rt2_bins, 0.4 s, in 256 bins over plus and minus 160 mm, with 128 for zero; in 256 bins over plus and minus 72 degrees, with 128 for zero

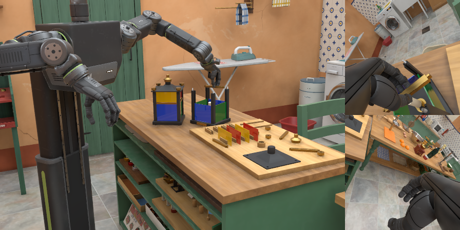R 417 -342 301, 0 0 -100, 94 34 0, 40, tips 13 13 104, 18 66 105, 3 66 106, -10 66 102, -23 68 92. L 297 629 207, 0 1 -100, -8 -100 -1, 7, tips 12 -29 104, 20 -48 106, 5 -49 105, -8 -34 48, -18 -34 44. Base. Camera 1060 -1078 572, -49 83 -26, 86 50 -3

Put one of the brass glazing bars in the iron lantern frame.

0 127 128 128 128 128 128 127 128 128 128 128 128 128 128 128 128 128 128 128 128 128 128 103 120 119 128 128 125 255 128 128 128 128 128 128 128 128 128 128 128 128 128 128 128 128 128 128
